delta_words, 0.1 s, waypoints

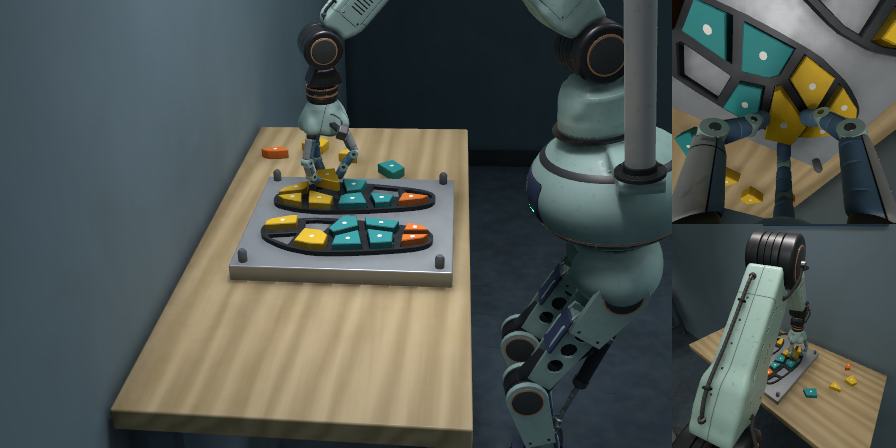R -47 706 1533, 0 100 0, -99 0 11, 37, tips 0 -26 145, 24 14 146, -23 13 145. Base. Camera 784, -2 47 88, 100 4 0

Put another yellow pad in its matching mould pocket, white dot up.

R left 1 down 11 away 5 tipaway 0 close 14t500526486i464479476m536482477 B500501500
